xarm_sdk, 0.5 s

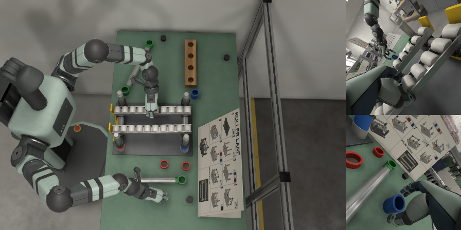R 601 -184 50, -1 0 -100, 100 9 -1, 56, tips 13 5 105, 20 73 106, 5 74 106, -9 34 55. L 470 169 122, 8 1 -100, -25 97 -1, 30, tips 12 -17 104, 20 -60 105, 5 -60 105, -8 -36 47. Base. Camera 717 -422 1656, -9 36 -93, 96 28 2
right.set_servo_cartesian([601.3, -184.5, 50.0, -179.6, 0.1, 95.2])
right.set_gripper_position(593)
right.move_thumb(12.9, 4.9, 104.9)
right.move_index(19.6, 73.4, 105.6)
right.move_middle(5.2, 73.9, 105.7)
right.move_ring(-8.6, 34.1, 55.2)
left.set_servo_cartesian([469.8, 169.1, 122.0, -179.3, 4.7, -165.3])
left.set_gripper_position(318)
left.move_thumb(12.1, -17.3, 104.5)
left.move_index(19.9, -60.0, 105.4)
left.move_middle(4.9, -60.1, 105.2)
left.move_ring(-8.5, -35.8, 46.9)
base.move(0.0, 0.0, 0.0)

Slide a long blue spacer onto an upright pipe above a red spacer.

right.set_servo_cartesian([602.1, -185.2, 44.2, -179.7, 0.1, 95.2])
right.set_gripper_position(597)
right.move_thumb(13.0, 4.6, 104.9)
right.move_index(19.5, 72.8, 105.6)
right.move_middle(5.1, 74.1, 105.7)
right.move_ring(-8.5, 33.8, 54.5)
left.set_servo_cartesian([470.2, 168.7, 122.5, -179.3, 4.6, -165.4])
left.set_gripper_position(161)
left.move_thumb(15.1, -43.3, 96.5)
left.move_index(17.9, -45.2, 101.5)
left.move_middle(4.6, -46.3, 100.3)
left.move_ring(-8.4, -35.3, 47.2)
base.move(0.1, 0.0, 0.0)
